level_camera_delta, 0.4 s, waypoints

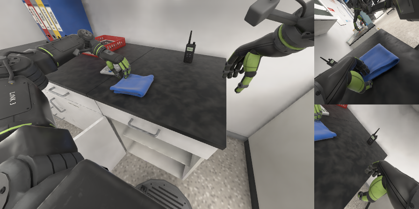R 235 180 282, -1 100 1, 5 -1 100, 62, tips 15 8 124, 21 85 126, 4 85 125, -13 86 122, -27 88 109. L -182 290 498, 28 96 -8, -92 29 25, 22, tips 15 -29 124, 21 -65 125, 4 -66 125, -13 -66 121, -28 -68 110. Camera 1195, 0 71 70, 100 0 0

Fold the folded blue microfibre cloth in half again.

R500500500t500500500i500500500m500500500r500500500l500500500 L505500499500500499490t500495500i500506500m500505500r500507500l500507500
